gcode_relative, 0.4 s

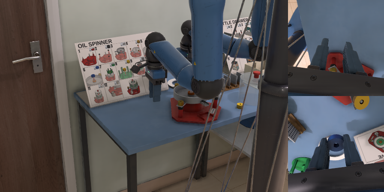R 407 -202 118, 14 -11 -98, 59 81 0, 30. L 323 127 132, 0 0 -100, 86 -51 0, 32. Base. Camera -515 1176 749, 59 -69 -42, -76 -65 -1

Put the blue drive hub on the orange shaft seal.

T1 G91 G1 X-75.2 Y74.2 Z26.7 A0.1 B-0.3 C10.6 S0.0
